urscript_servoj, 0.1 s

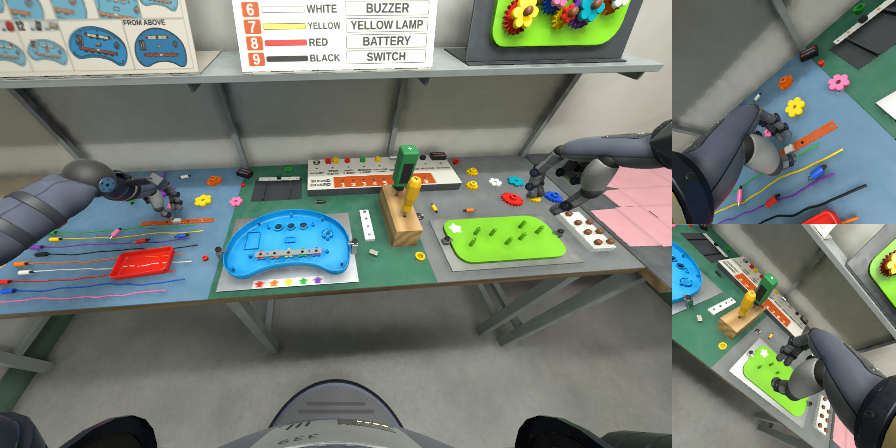R joints 93 91 -65 124 93 -78 21, 420 -360 267, 0 0 -100, 97 24 0, 26, tips 15 26 125, 24 67 125, 6 67 126, -10 40 66, -21 39 59. L joints 59 71 -62 88 66 -54 25, 590 465 63, -1 0 -100, -100 -9 1, 23, tips 15 -28 125, 24 -65 125, 6 -65 125, -10 -41 66, -22 -39 59. Torso joints 606. Base. Head 0 49. Camera 128 0 534, 66 0 -75, 0 -100 0
servoj([1.6204, 1.5824, -1.1299, 2.1661, 1.6212, -1.3689, 0.3720]) # right
rq_move(187) # right
set_thumb([0.015, 0.026, 0.125]) # right
set_index([0.024, 0.067, 0.125]) # right
set_middle([0.006, 0.067, 0.126]) # right
set_ring([-0.010, 0.040, 0.066]) # right
set_little([-0.021, 0.039, 0.059]) # right
servoj([1.0291, 1.2390, -1.0748, 1.5391, 1.1508, -0.9485, 0.4344]) # left
rq_move(195) # left
set_thumb([0.015, -0.028, 0.125]) # left
set_index([0.024, -0.065, 0.125]) # left
set_middle([0.006, -0.065, 0.125]) # left
set_ring([-0.010, -0.041, 0.066]) # left
set_little([-0.022, -0.039, 0.059]) # left
set_torso([0.606])
set_base([0.000, 0.000, 0.0000])
set_head([0.0001, 0.8513])

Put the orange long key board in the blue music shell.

rq_move(186) # right
set_thumb([0.015, 0.026, 0.124]) # right
servoj([1.0014, 1.2218, -1.0730, 1.4343, 1.1923, -0.8799, 0.3400]) # left
set_thumb([0.015, -0.029, 0.125]) # left
set_little([-0.021, -0.039, 0.059]) # left
set_base([0.000, 0.000, -0.0003])
set_head([0.0017, 0.8483])
